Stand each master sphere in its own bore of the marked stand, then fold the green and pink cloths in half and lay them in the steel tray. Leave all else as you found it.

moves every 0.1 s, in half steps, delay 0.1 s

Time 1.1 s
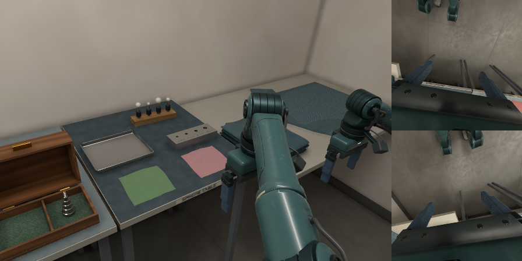C531 R606629416500600500416500446110e672607431 L533614372500600500416500446110e532577299

hold
B502501500
B507502500
B515505500
B523507500
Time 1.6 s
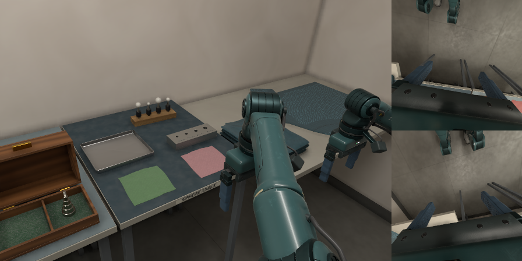C531 R605629417500600500416500446110e671607432 L531614373500600500416500446110e532577300

B530509500
B537511500
B544514500
B549516500
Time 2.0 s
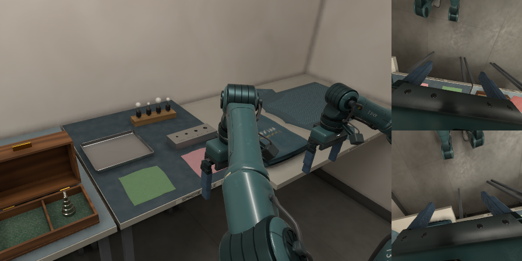C531 R594629426500600500416500446110e661607440 L521614382500600500416500446110e522577308

B554517500
B559518500
B562519500
B566521500
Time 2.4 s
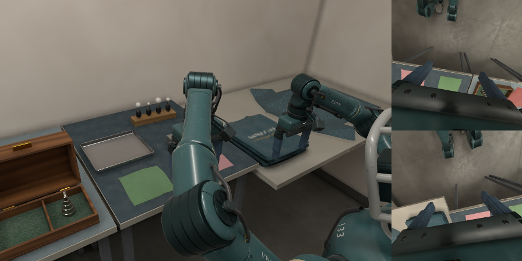C531 R575629443500600500416500446110e643607456 L502614398500600500416500446110e504577323

B567522500
B569522500
B570521500
B569521500
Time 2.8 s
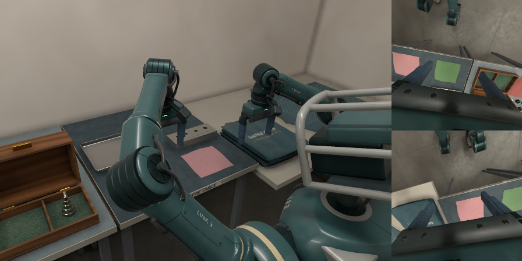C531 R551629462500600500416500446110e620607475 L478614418500600500416500446110e481577342

B568521500
B566521500
B563520500
B559519499
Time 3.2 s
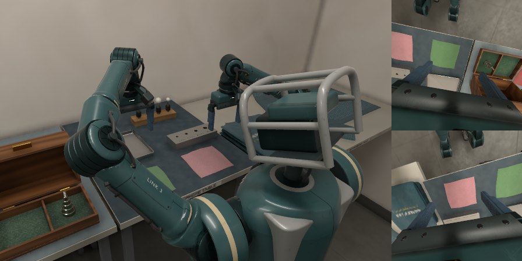C531 R528629482500600500416500446110e597607495 L455614437500600500416500446110e458577362

B555517499
B550516500
B545514501
B538512500
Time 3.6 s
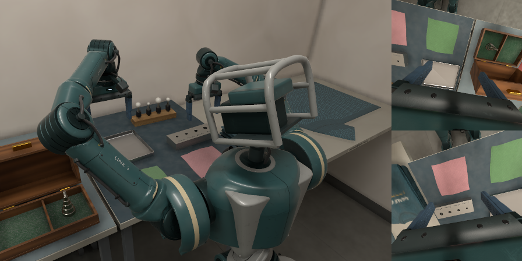C531 R510629497500600500416500446110e578607511 L437614453500600500416500446110e438577378

B532510500
B524508500
B517505500
B509503500
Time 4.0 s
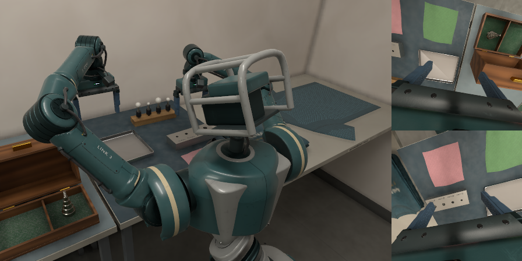C531 R500629506500600500416500446110e566607520 L426614461500600500416500446110e427577388

hold
hold
hold
hold
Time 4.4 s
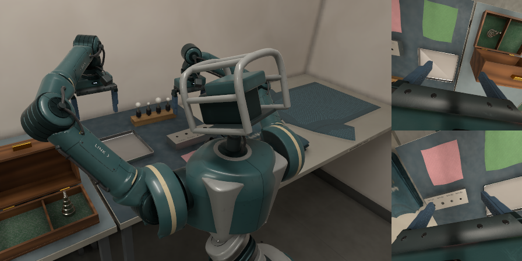C531 R499629506500600500416500446110e564607522 L426614462500600500416500446110e425577389

hold
hold
R491502521506500505495e506492498
R480504544514500510485e514482495
R469508566522500514500e522468489
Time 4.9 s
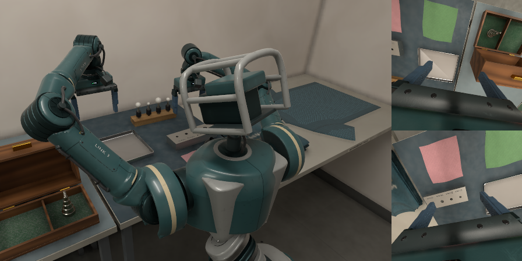C531 R497629509498600503416500446101e565607522 L425614462500600500416500446110e425577389

R464514580526500516488e524466488
R461518587528500519500e521484495
R458522586529500521489
R458526586529500521500
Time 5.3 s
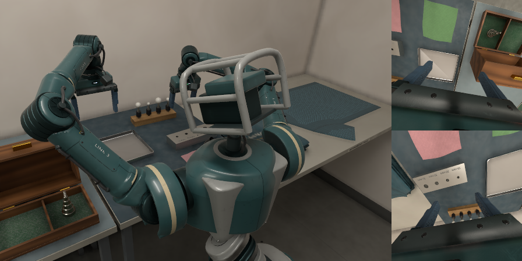C531 R491631524488597519416500446085e569601520 L425614462500600500416500446110e425577389

R458528586529500521490
R460528582528500519500
R459532581526500516492
R458536579522500514500
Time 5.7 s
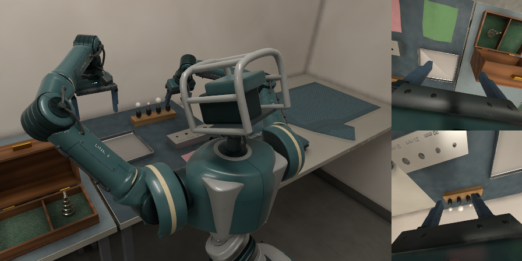C531 R481638544474587541416500446062e569606522 L426614462500600500416500446110e425577389

R458540579519500513492
R461548577516500513500
R462552571515500511494
R465550562515500511500
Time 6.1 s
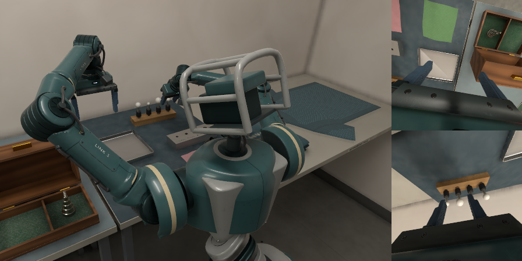C531 R473647561467579552416500446047e566612524 L425614462500600500416500446110e425577389

R470544551514500510497
R479534539512500506500
R484526526508500504500
R492514513
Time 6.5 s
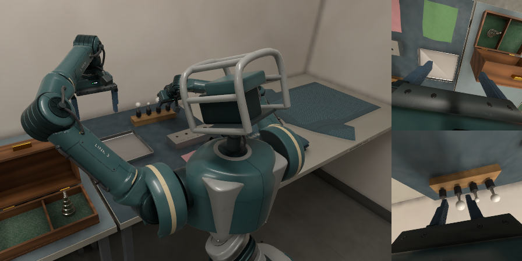C531 R468655571463572559416500446042e562619525 L425614462500600500416500446110e425577389

R498504504501500502500
hold
hold
R496508505
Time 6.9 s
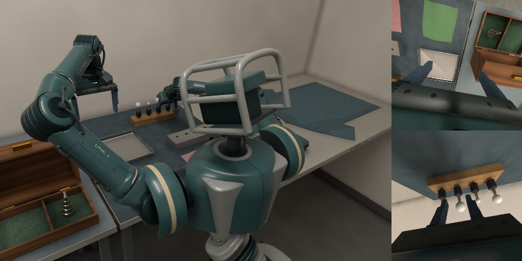C531 R467656572462571559416500446042e562620525 L425614462500600500416500446110e425577389

R491516511
R486522518
R482526523500498500503
R480528524
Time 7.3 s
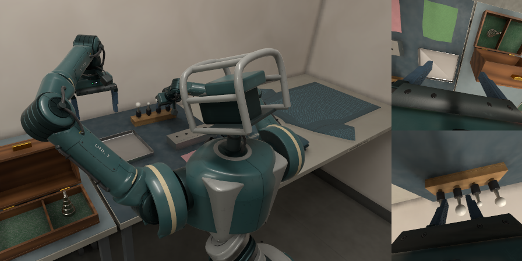C531 R465660575462571559416500446043e560622525 L425614462500600500416500446110e425577389

R481530526501500502496
R482526523
R485522520
R489516515
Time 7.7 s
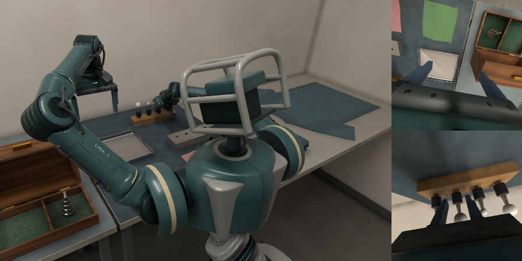C531 R461665580462571560416500446041e554625524 L425614462500600500416500446110e425577389

R494512512
R496506505
R498502501500500500503
hold
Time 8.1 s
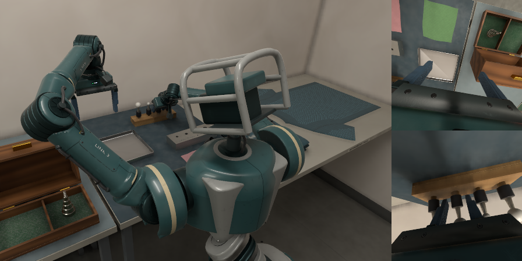C531 R460668582462571560416500446041e552627524 L425614462500600500416500446110e425577389

R500500500500500500496
hold
hold
R500500500500500500460
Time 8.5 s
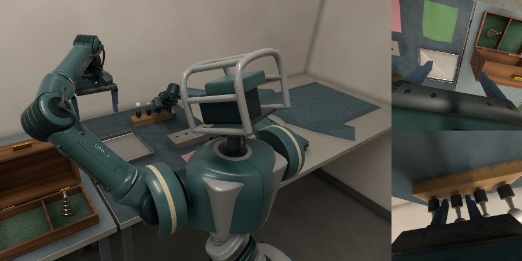C531 R460668582462571560416500446040e552627524 L425614462500600500416500446110e425577389

hold
hold
hold
hold
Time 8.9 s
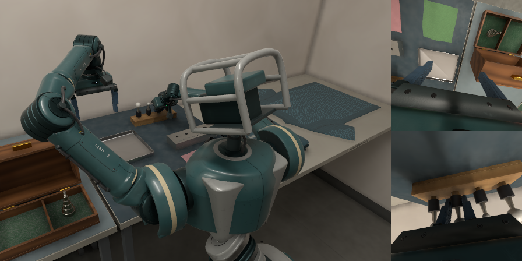C531 R460668582462571560416500446024e552627524 L425614462500600500416500446110e425577389

hold
R500488500
R500478500
R500468500
R502466499
R502466499
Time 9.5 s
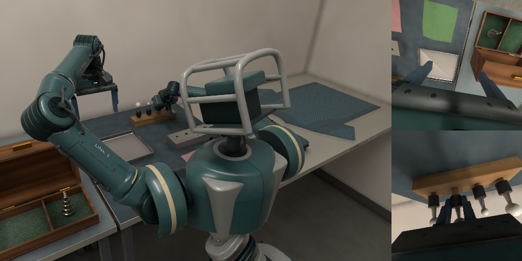C531 R460664582462571559416500446024e552626523 L425614462500600500416500446110e425577389

R502470499
R506466491
R514460478
R531466461
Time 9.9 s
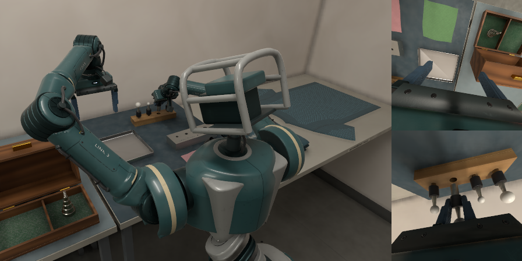C531 R461658581462571559416500446024e552622523 L425614462500600500416500446110e425577389

R545478446
R557490442
R564496442e576484507
R572502449e578486503
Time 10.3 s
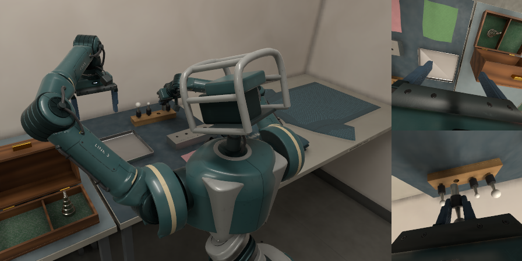C531 R469652571462570560416500446024e564618525 L425614462500600500416500446110e425577389

R578500457e579494500
R583502465
R587500470
R589502473
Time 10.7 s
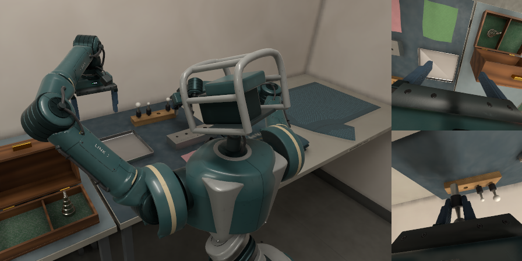C531 R485652561462570560416500446024e581617525 L425614462500600500416500446110e425577389

R589502476
R585500474
R580500470
R569506466
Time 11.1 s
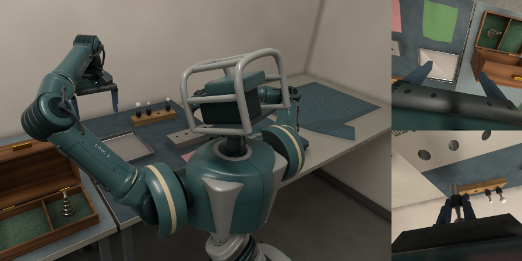C531 R503653556461570560416500446024e600619521 L425614462500600500416500446110e425577389

R556510465
R539512472
R525514480
R514510488
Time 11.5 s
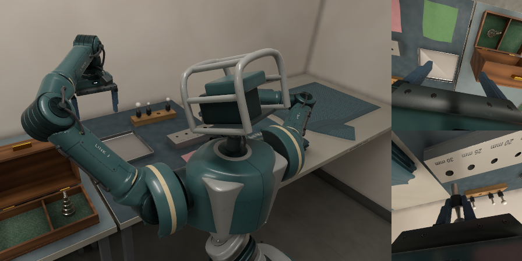C531 R515654549461570560416500446024e611622517 L426614462500600500416500446110e425577389

hold
hold
hold
R500508500
R500516500
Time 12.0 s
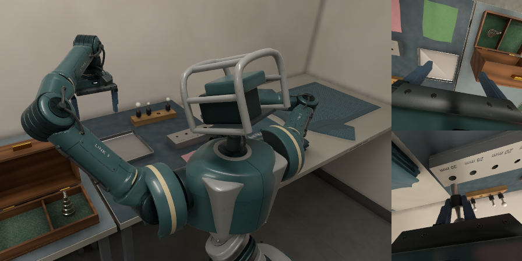C531 R517656547462571559416500446024e613623516 L425614462500600500416500446110e425577389

R502520499
R502516499
R502508499
hold
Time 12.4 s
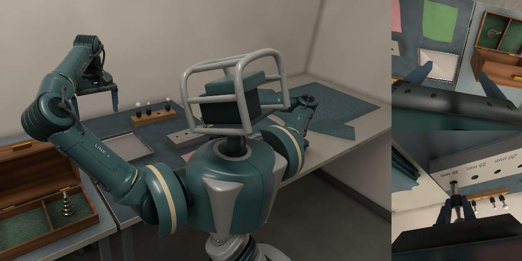C531 R517659547462571560416500446024e613624516 L425614462500600500416500446110e425577389

hold
R499500498
R497502500
R497504500
R500506500
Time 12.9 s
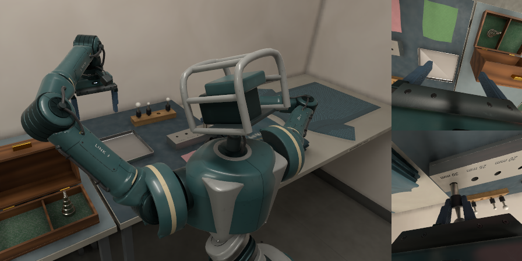C531 R517660547462571559416500446024e613624516 L425614462500600500416500446110e425577389

R500506500
R502508499
R502508499
R502508499e502498499
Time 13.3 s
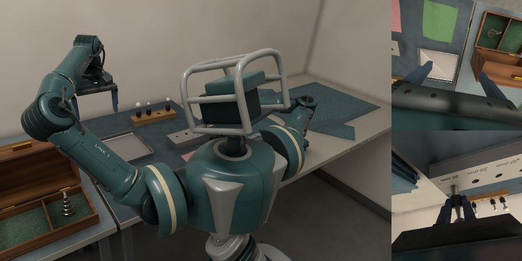C531 R517662547462571559416500446024e613625516 L425614462500600500416500446110e425577389

Re502494499
hold
hold
hold
R500506500
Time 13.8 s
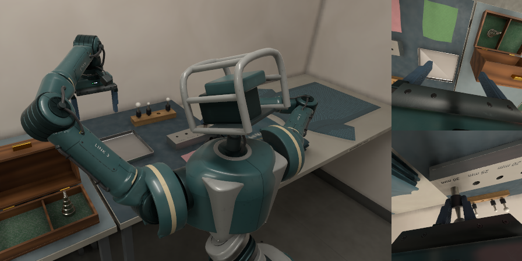C531 R517663547462571560416500446024e613625516 L425614462500600500416500446110e425577389

R500514500
R500516500
R502514499
R502510499
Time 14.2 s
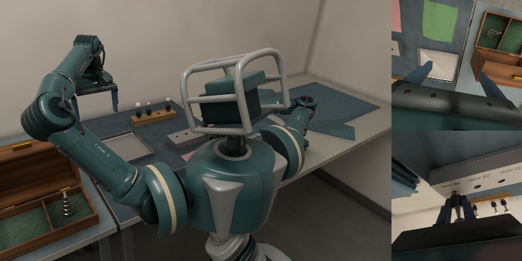C531 R517666547462571559416500446024e613625516 L425614462500600500416500446110e425577389

R500508500
R499506498
R499508498
hold
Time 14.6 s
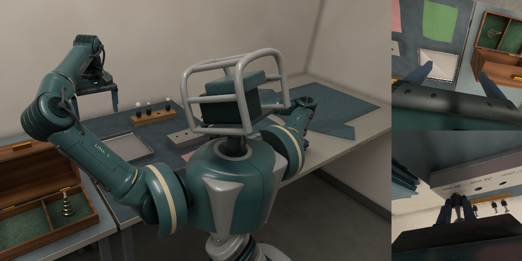C531 R517667547462570560416500446024e613626516 L426614462500600500416500446110e425577389

hold
R500506500497500500507
R500504500497500500516
R499502498
hold
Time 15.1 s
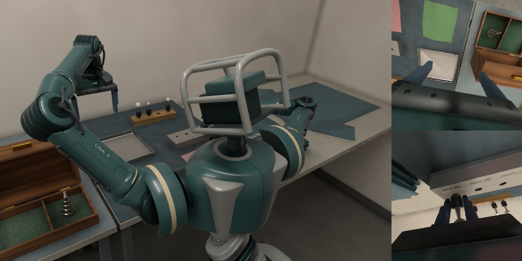C531 R517667547462571560416500446033e613626516 L425614462500600500416500446110e425577389

R500498500
hold
hold
R505480494
R510456486
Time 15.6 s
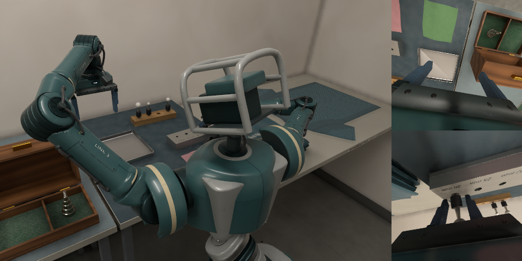C531 R517667547462571559416500446040e613626516 L425614462500600500416500446110e425577389

R510428486
R505412489
R495420496
R480438502
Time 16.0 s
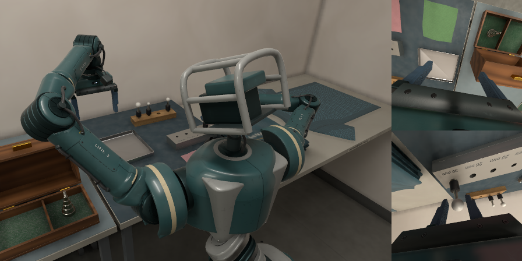C531 R519653544462571560416499446040e615622515 L425614462500600500416500446110e425577389

R448460510e445464519
R414476514
R396488515
R392496513
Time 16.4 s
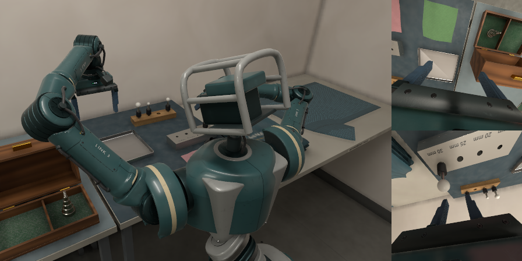C531 R511644546462571559416500446040e604615519 L426614462500600500416500446110e425577389

R397502510
R398504509
R401508509
R404510510
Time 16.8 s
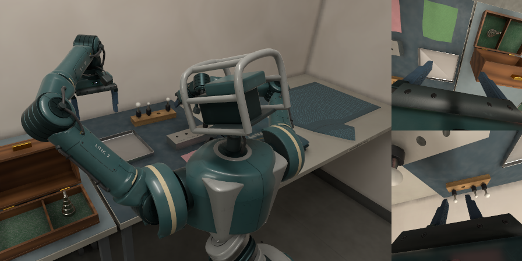C531 R486643549462571559416500446040e582612523 L425614462500600500416500446110e425577389

R407510510
R406512513
R410514518
R415520521
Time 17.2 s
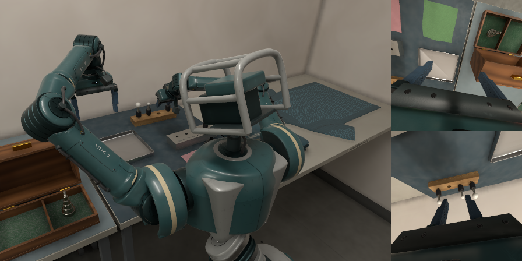C531 R466645551462571559416500446040e562612523 L425614462500600500416500446110e425577389

R419534524
R424548527
R435560536
R449562546
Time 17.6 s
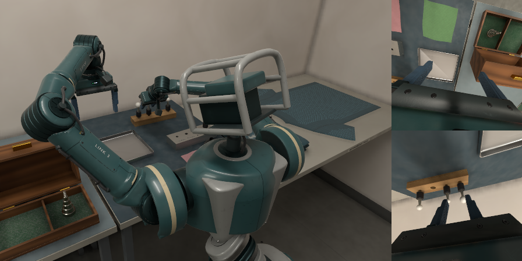C531 R448652556462571559416500446040e544616519 L425614462500600500416500446110e425577389

R463560548
R471554545
R479544537
R486530525
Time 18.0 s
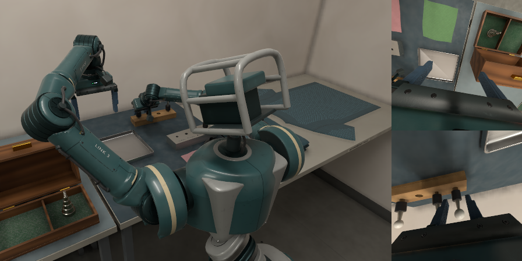C531 R440664565462571559416500446040e533625515 L425614462500600500416500446110e425577389

R493516515
hold
hold
hold
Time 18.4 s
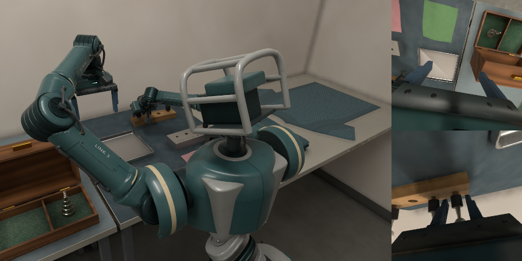C531 R438668569462571559416500446040e530628513 L425614462500600500416500446110e425577389

R500500500500500500460
R500500500
hold
hold
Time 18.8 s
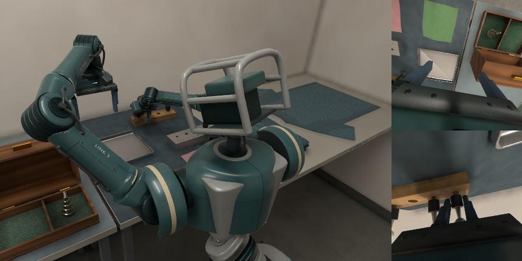C531 R438668569462571559416500446025e530628513 L425614462500600500416500446110e425577389

hold
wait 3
R500486500
R500470500
R500460500
